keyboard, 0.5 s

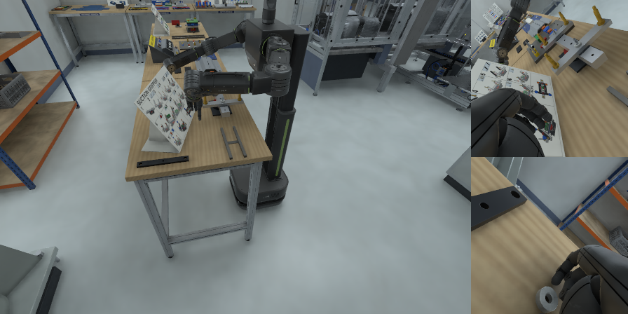R -514 715 1438, 0 100 0, -97 0 -23, 22, tips 13 15 90, 14 63 92, 5 37 63, -8 34 55, -18 32 50. L -148 503 830, 0 100 0, 23 0 -97, 64, tips 12 -1 105, 17 -77 105, 4 -77 105, -11 -78 102, -23 -79 90. Base. Camera 1595, 1 67 74, 100 -2 0

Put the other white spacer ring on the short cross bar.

R> x9 thumb 1 5 0 index 1 -9 0
